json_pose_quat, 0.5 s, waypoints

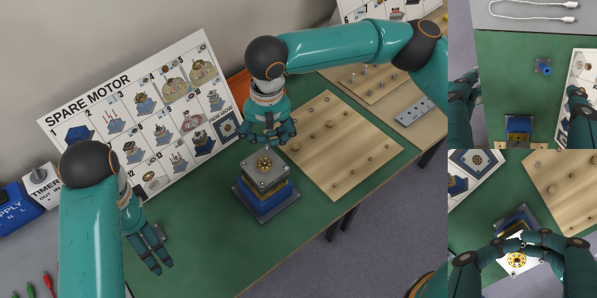R 548 -90 146, 0 0 -100, -71 -70 0, 0, tips 0 -10 130, 12 6 130, -12 9 131. L 596 225 172, 0 0 -100, 97 -25 0, 126, tips 0 76 146, 12 -74 147, -12 -74 147. Base. Camera 277 262 778, 44 -36 -82, -75 -65 -11
{"right": {"position": [0.548, -0.090, 0.146], "rotation": [0.002, -0.922, 0.387, 0.002], "gripper": 0.000, "thumb": [0.000, -0.010, 0.130], "index": [0.012, 0.006, 0.130], "middle": [-0.012, 0.009, 0.131]}, "left": {"position": [0.596, 0.225, 0.172], "rotation": [0.002, -0.791, -0.611, 0.002], "gripper": 0.126, "thumb": [0.000, 0.076, 0.146], "index": [0.012, -0.074, 0.147], "middle": [-0.012, -0.074, 0.147]}, "base": [0.000, 0.000, 0.000]}

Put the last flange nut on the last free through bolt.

{"right": {"position": [0.550, -0.092, 0.136], "rotation": [-0.001, -0.918, 0.396, -0.003], "thumb": [0.000, -0.008, 0.128], "middle": [-0.012, 0.005, 0.129]}}
